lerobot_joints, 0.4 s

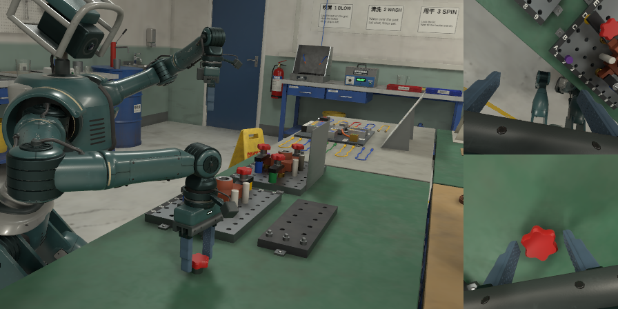R joints 83 79 -84 111 -92 89 -112, 397 -387 29, 1 0 -100, -58 -81 0, 62. L joints 112 46 -78 97 -70 115 -124, 425 225 263, 0 0 -100, 0 -100 0, 110. Torso joints 275. Base. Camera 376 -1268 467, 8 97 -24, 100 -7 7
{"right_j1.pos": 82.8, "right_j2.pos": 78.6, "right_j3.pos": -84.4, "right_j4.pos": 110.7, "right_j5.pos": -92.0, "right_j6.pos": 89.0, "right_j7.pos": -112.3, "right_grip.pos": 57, "left_j1.pos": 112.1, "left_j2.pos": 46.3, "left_j3.pos": -78.5, "left_j4.pos": 96.8, "left_j5.pos": -69.9, "left_j6.pos": 114.7, "left_j7.pos": -123.5, "left_grip.pos": 100, "t1.pos": 275.0, "forward.pos": 0.0, "left.pos": 0.0, "turn_left.pos": 0.0}

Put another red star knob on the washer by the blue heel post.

{"right_j1.pos": 82.7, "right_j2.pos": 78.2, "right_j3.pos": -84.4, "right_j4.pos": 110.5, "right_j5.pos": -92.2, "right_j6.pos": 88.8, "right_j7.pos": -112.0, "right_grip.pos": 48, "left_j1.pos": 112.1, "left_j2.pos": 46.3, "left_j3.pos": -78.5, "left_j4.pos": 96.8, "left_j5.pos": -69.9, "left_j6.pos": 114.7, "left_j7.pos": -123.5, "left_grip.pos": 100, "t1.pos": 275.0, "forward.pos": 0.0, "left.pos": 0.0, "turn_left.pos": 0.0}
